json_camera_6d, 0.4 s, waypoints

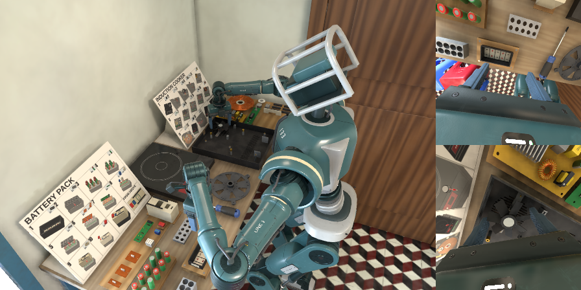R 12 -108 1716, 4 77 64, 96 -21 19, 87. L -59 241 1104, 4 77 64, 40 -60 69, 80. Base. Camera 1856, -4 -77 -64
{"right": {"position": [0.012, -0.108, 1.716], "rotation": [-0.274, -0.606, 0.747, 0.961, -0.206, 0.186], "gripper": 0.087}, "left": {"position": [-0.059, 0.241, 1.104], "rotation": [-0.914, -0.227, 0.336, 0.403, -0.600, 0.691], "gripper": 0.080}, "base": [0.000, 0.000, 0.000]}

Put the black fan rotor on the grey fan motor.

{"right": {"position": [0.013, -0.101, 1.722], "rotation": [-0.278, -0.605, 0.746, 0.960, -0.209, 0.189], "gripper": 0.077}, "left": {"position": [-0.058, 0.241, 1.104], "rotation": [-0.909, -0.238, 0.343, 0.415, -0.603, 0.682], "gripper": 0.080}, "base": [0.000, 0.000, 0.000]}
